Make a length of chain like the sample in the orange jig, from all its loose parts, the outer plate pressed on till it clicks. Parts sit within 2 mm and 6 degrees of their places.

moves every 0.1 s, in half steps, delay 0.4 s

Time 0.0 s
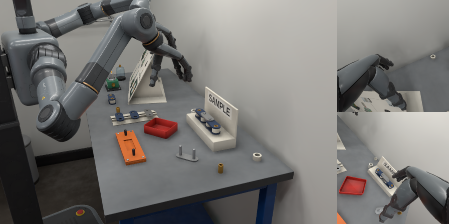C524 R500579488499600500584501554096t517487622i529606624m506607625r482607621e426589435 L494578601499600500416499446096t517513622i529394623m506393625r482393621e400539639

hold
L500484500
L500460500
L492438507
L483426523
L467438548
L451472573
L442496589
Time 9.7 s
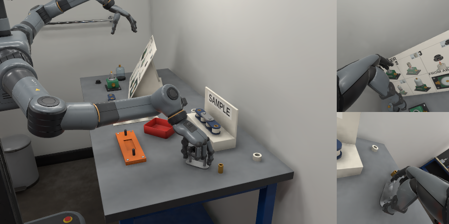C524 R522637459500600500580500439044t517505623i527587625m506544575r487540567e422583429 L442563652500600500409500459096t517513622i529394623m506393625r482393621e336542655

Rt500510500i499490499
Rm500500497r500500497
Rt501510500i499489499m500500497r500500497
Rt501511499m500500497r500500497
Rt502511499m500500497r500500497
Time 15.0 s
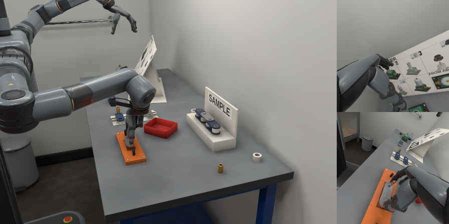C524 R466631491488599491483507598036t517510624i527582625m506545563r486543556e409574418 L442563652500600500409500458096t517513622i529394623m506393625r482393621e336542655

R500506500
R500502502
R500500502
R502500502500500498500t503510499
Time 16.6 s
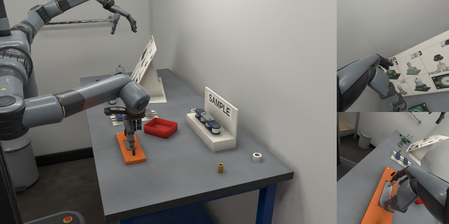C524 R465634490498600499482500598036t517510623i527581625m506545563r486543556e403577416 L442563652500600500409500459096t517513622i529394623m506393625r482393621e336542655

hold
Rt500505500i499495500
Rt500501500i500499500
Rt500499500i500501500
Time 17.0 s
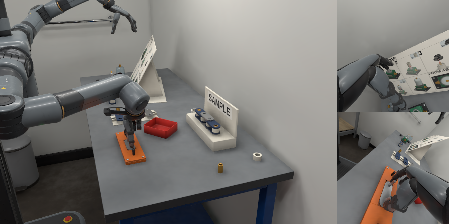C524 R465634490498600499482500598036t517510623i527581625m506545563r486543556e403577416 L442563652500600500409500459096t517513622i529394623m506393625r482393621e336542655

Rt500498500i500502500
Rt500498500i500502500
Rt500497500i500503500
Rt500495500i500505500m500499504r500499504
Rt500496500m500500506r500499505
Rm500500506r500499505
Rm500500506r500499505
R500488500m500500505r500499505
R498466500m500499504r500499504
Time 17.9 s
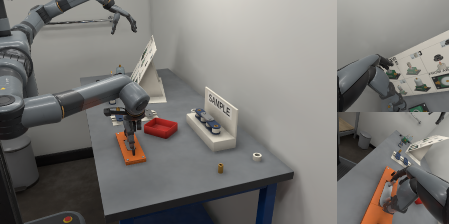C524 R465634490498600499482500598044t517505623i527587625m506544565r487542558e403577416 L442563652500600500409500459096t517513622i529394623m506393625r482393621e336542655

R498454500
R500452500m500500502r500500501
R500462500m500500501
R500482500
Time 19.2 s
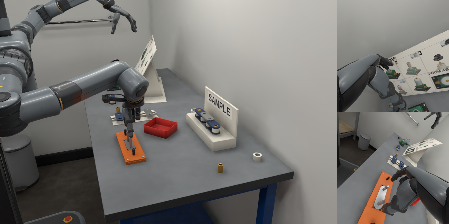C524 R465623490498600499482500598053t517499623i528594625m506545588r487540566e403575416 L442563652500600500409500459096t517513622i529394623m506393625r482393621e336542655

Rm500512499
Ri500501500
Rm500502500
hold
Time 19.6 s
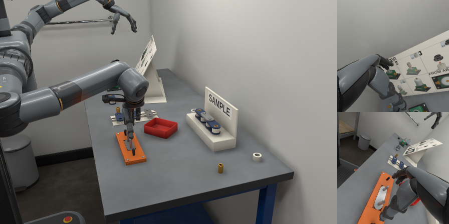C524 R465623490498600499482500598096t517488622i529605623m506602625r487540566e403575416 L442563652500600500409500459096t517513622i529394623m506393625r482393621e336542655

hold
R492496525500494500500t500505502i500499501m500499500
R484492555500488500500t500513502i499494502m500494500e527484508
R476494582500484498500t500518502i499489501m500488500e543476517
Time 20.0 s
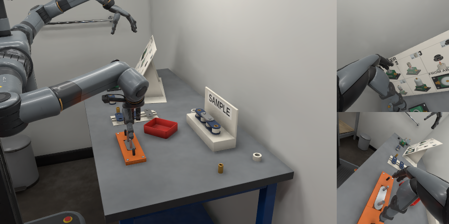C524 R465623490498600499482500598096t517487622i529607623m506607625r487540566e403575416 L442563652500600500409500459096t517513622i529394623m506393625r482393621e336542655

R471498598502480498500i499486501m500488500
R468498605502478500500t500509500i499489500m500488500
R468498605502480500500t500510500i499490500m500488500
R468500605502480498500t500513500i499489500m500488500
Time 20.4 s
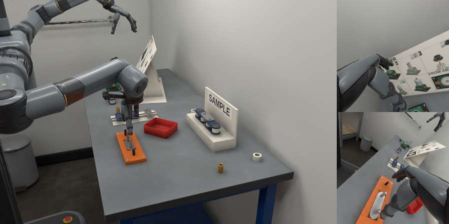C524 R463622498498600499476501597091t517495624i529603624m506603625r487540566e406573417 L442563651500600500409500459096t517513622i529394623m506393625r482393621e336542655

R468500607502478498500t500513500i499490500m500488500
R466500609502478500500t500510500i499490500m500488500
R466500609502478500500t500497500i500497500m500496500
R468498607502478498500t500502499i500496499m500497499r500500499
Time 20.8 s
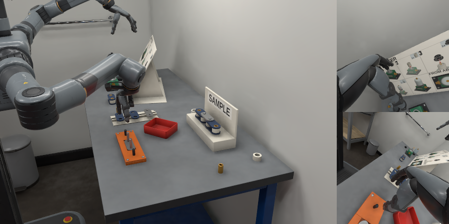C524 R456622520498600499462501592061t517510624i527587625m506587625r487540566e419575424 L442563652500600500409500458096t517513622i529394623m506393625r482393621e336542655

R468498605502480498500t500500499i500497500m500498500r500500501
R468500605502480500500i500498500m500499500
R467502601502480500500t500504500i500497500m500497500r500500499
R476518576502484500500t500501500i500497500r500499500
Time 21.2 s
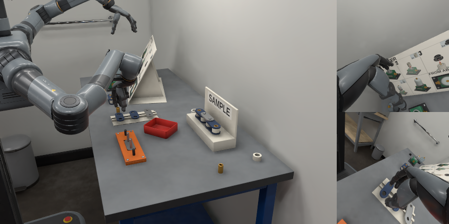C524 R448622547499600499445501583043t517518624i526577625m506577625r487540566e436589446 L442563652500600500409500458096t517513622i529394623m506393625r482393621e336542655

R485534547502490500500t500501500r500500499
R493526521t500505499i500496499m500497499r500500499
Rt500501500i500499500m500499500r500500501
Rt500504500i500497500m500498500r500500499
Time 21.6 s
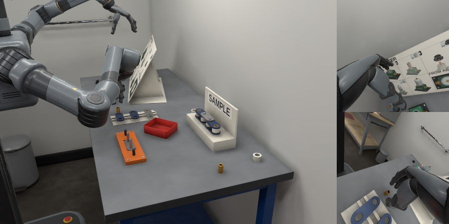C524 R441624567499600499433501575035t517522623i526574625m506574624r487540566e444594466 L442563652500600500409500458096t517513622i529394623m506393625r482393621e336542655

Rt500498501i500501501m500500501r500500501
R500504500t500501500i500498500m500498500
R500522498t500501500m500499500
R500538496t500507499i500495499m500497499r500500499
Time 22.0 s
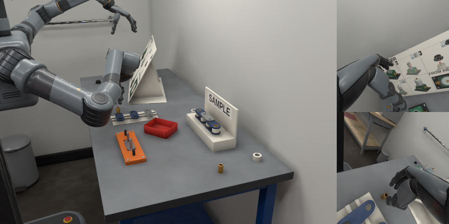C524 R440627570499600499432500573031t517524623i526571625m506572624r487540566e444595469 L442563651500600500409500459096t517513622i529394623m506393625r482393621e336542655

R500542496t500501500i500499500m500499500r500500501
R498538498t500499500r500500501
R500522500r500500501
R500508500i500501500
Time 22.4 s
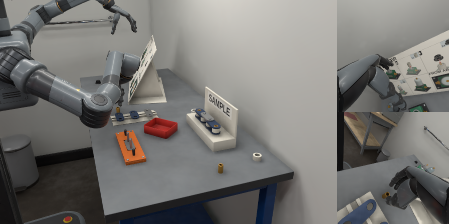C524 R440632569499600499432500573027t517526623i525569625m506570624r487540566e443597468 L442563652500600500409500459096t517513622i529394623m506393625r482393621e336542655

hold
Rt500502500i500497500m500498500
Rt500504500i500495500m500495500
hold
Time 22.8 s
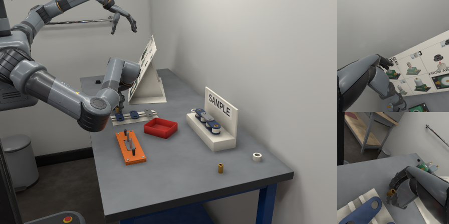C524 R440637569499600500432500573027t517525623i525568625m506569624r487540567e442599468 L442563652500600500409500459096t517513622i529394623m506393625r482393621e336542655

Rt500504500i499495500m500495500
Rt500503500i500495500m500495500
Rt500503500i499495500m500495500
Rt500503500i499495500m500495500
Rt500503500m500495500
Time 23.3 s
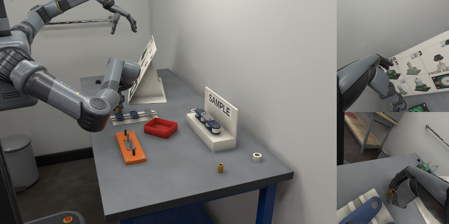C524 R440637569499600500432500573020t517528623i525564625m506565624r487540567e442599468 L442563652500600500409500458096t517513622i529394623m506393625r482393621e336542655

Rt500501500
Rt500503499i500497499m500499499r500500499
Rt501507498i500496498m500499498r500500497
Rt501510497i500495498m500498498
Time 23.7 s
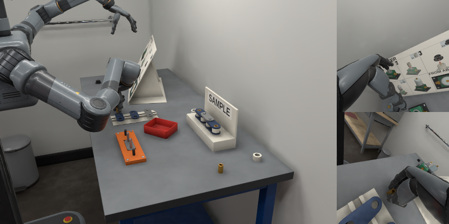C524 R440637569499600500432500573011t517531623i525559625m506559625r487540567e442599468 L442563652500600500409500459096t517513622i529394623m506393625r482393621e336542655

Rr500500497
Rt501509498i500495499m500496499r500500497
Ri500494498r500500497
Rr500500497
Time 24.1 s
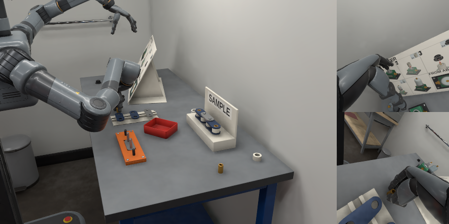C524 R440637569499600500432500573009t517532623i524558625m506558624r487540566e442599468 L442563652500600500409500459096t517513622i529394623m506393625r482393621e336542655

Rt501509497r500500497
R500496500t501510497m500496498
R500476500r500501497
R500452496t501510497
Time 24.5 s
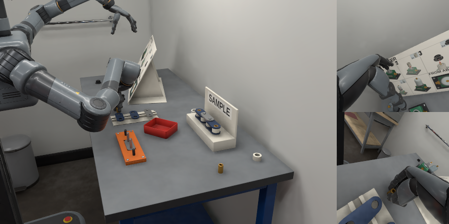C524 R440637569499600500432500573008t517533623i524558625m506558624r487540562e442599468 L442563652500600500409500459096t517513622i529394623m506393625r482393621e336542655

R504434478500504500500t501511497i499494498
R513430455500506500500m500495498r500501499
R521454428500510500500t501512497i499493498
R525484408500512502500t501512496r500501499
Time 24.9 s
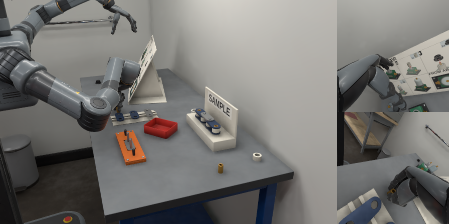C524 R440635569499600500432500573007t517533623i524557625m506558624r487541559e442598468 L442563652500600500409500459096t517513622i529394623m506393625r482393621e336542655

R527500400500514502500r500501499e461472407
R529502400500514502500
R529500400498514502500
R529500402498514502500
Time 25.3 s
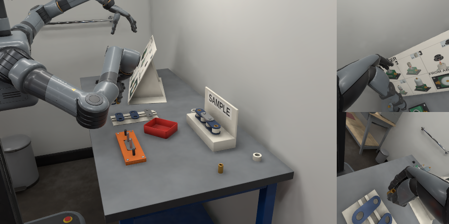C524 R443622558500600500437500577007t517534623i524558625m506558624r487542557e440592454 L442563652500600500409500458096t517513622i529394623m506393625r482393621e336542655

R529502404498512500500
R529502402498512500500
R529500402500514502500
R529500402500514502500
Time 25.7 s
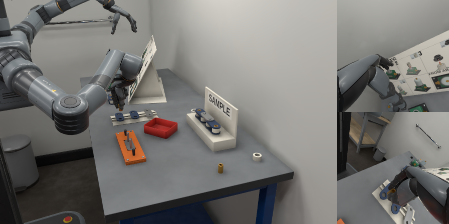C524 R450622536499600501446499584007t517534623i524558625m506558624r486543556e429584435 L442563652500600500409500459096t517513622i529394623m506393625r482393621e336542655

R529502400498514502500
R529502402498514502500
R529500402498514502500
R527500406498512502500e458494479
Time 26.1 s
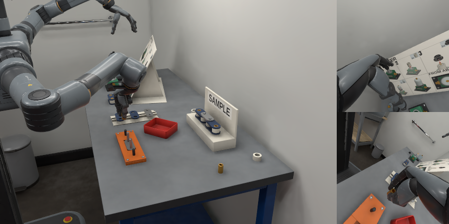C524 R456622515498600501455498589007t517534623i524558625m506558624r486543556e416573422 L442563652500600500409500459096t517513622i529394623m506393625r482393621e336542655

R522502424500510500500e469502486
R516502447498508500500
R508500471
hold
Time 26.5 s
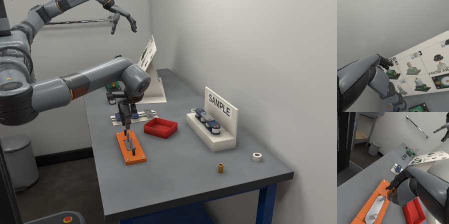C524 R463622493497600501464498593007t517534623i524558625m506558624r486543556e406569417 L442563652500600500409500459096t517513622i529394623m506393625r482393621e336542655

hold
hold
R500506498502500504500
R500512498505500508500
